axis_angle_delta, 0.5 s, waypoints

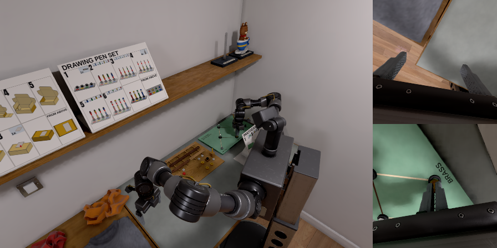R 357 -569 54, 0 0 -100, -74 67 0, 4. L 447 448 310, 0 0 -100, 0 -100 0, 110. Base. Camera 7 826 1201, 42 -69 -59, -87 -49 -4

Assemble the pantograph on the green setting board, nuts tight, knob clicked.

right position: 0.0 0.0 -0.3; gripper: 0.0
left position: 0.0 0.0 0.0; rotation: -0.22 -0.97 -0.06 0.1
base: 0.0 0.0 0.0
